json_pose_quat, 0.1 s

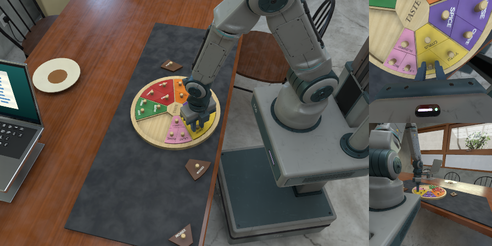R 384 -34 771, 0 0 -100, -92 -39 0, 22. Base. Camera 499 556 1661, -7 -56 -82, -99 13 -1
{"arm": {"position": [0.384, -0.034, 0.771], "rotation": [0.000, -0.833, 0.553, -0.002], "gripper": 0.022}, "base": [0.000, 0.000, 0.000]}

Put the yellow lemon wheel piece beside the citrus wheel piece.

{"arm": {"position": [0.384, -0.035, 0.771], "rotation": [-0.001, -0.834, 0.552, -0.002], "gripper": 0.028}}
